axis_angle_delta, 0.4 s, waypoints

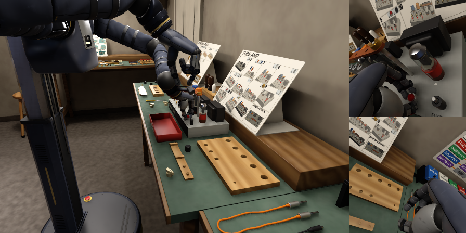R 461 -331 312, 0 0 -100, 100 0 0, 6, tips 15 32 124, 15 62 125, 6 43 74, -10 40 66, -21 39 60. L 514 2 70, 7 8 -99, -67 -73 -10, 10, tips 15 -32 124, 25 -59 126, 7 -56 125, -10 -40 61, -21 -40 56. Base. Camera 402 -915 450, 5 92 -38, 100 -6 0

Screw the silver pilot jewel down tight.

right position: 0.0 0.0 0.0; gripper: 0.6; thumb: 0.0 0.0 0.0; index: 0.0 0.0 0.0; middle: 0.0 0.0 0.0; ring: 0.0 0.0 0.0; little: 0.0 0.0 0.0
left position: 0.0 -0.1 0.0; rotation: 0.00 0.00 -1.00 17.3; gripper: 1.2; thumb: 0.0 0.2 0.0; index: -0.1 -0.2 0.0; middle: 0.0 -0.2 0.0; ring: 0.0 0.0 0.1; little: 0.0 0.1 0.1
base: 0.0 0.0 0.0
